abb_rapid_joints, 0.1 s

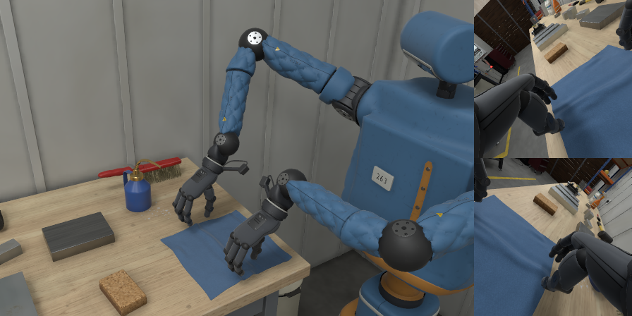R joints -45 130 8 116 25 -24 104, 481 -368 46, 0 0 -100, 100 6 0, 44, tips 17 17 124, 26 77 125, 6 77 125, -15 78 121. L joints 76 -9 -93 83 -146 89 -83, 471 -150 48, 2 -5 -100, -100 -5 -2, 44, tips 17 -16 124, 26 -77 125, 6 -77 125, -15 -77 121. Torso joints 412. Camera 951 518 742, -50 -74 -45, -84 54 3
T_ROB_R: MoveAbsJ [-44.9,129.7,7.9,116.4,25.3,-23.8,104.4], vmax, fine, tool0;
T_ROB_R: g_MoveTo 44.2;
T_ROB_R: Set_thumb [16.9,16.6,123.7];
T_ROB_R: Set_index [26.3,77.3,124.8];
T_ROB_R: Set_middle [5.6,77.3,124.8];
T_ROB_R: Set_ring [-15.3,77.5,120.8];
T_ROB_L: MoveAbsJ [75.7,-8.9,-92.6,82.5,-145.7,88.9,-83.1], vmax, fine, tool0;
T_ROB_L: g_MoveTo 44.0;
T_ROB_L: Set_thumb [16.9,-16.4,123.6];
T_ROB_L: Set_index [26.3,-76.7,124.6];
T_ROB_L: Set_middle [5.6,-77.2,124.8];
T_ROB_L: Set_ring [-15.3,-77.5,121.1];
Set_torso [412.3];

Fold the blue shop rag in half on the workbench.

T_ROB_R: MoveAbsJ [-45.1,128.0,7.9,117.6,24.0,-25.1,104.2], vmax, fine, tool0;
T_ROB_R: g_MoveTo 44.3;
T_ROB_R: Set_thumb [17.0,16.4,123.7];
T_ROB_R: Set_index [26.3,76.3,124.8];
T_ROB_R: Set_middle [5.6,76.3,124.8];
T_ROB_R: Set_ring [-15.3,76.5,120.8];
T_ROB_L: MoveAbsJ [75.2,-9.3,-93.4,83.0,-145.8,89.8,-82.5], vmax, fine, tool0;
T_ROB_L: Set_thumb [17.0,-16.2,123.6];
T_ROB_L: Set_index [26.7,-76.8,124.6];
T_ROB_L: Set_middle [5.6,-76.8,124.8];
T_ROB_L: Set_ring [-15.7,-76.9,121.0];
